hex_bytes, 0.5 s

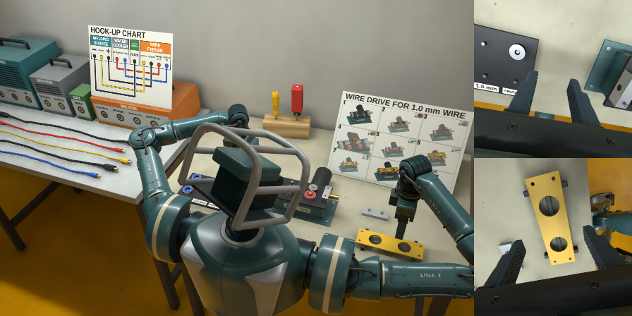R 391 928 790, 0 100 0, -40 0 -91, 77. L -56 923 1078, 0 100 0, 92 0 -40, 40. Base. Camera 1045, -5 63 77, 100 8 0

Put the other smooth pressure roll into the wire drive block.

8008008008008008004CD7E64F1B43800800800A2F800800800
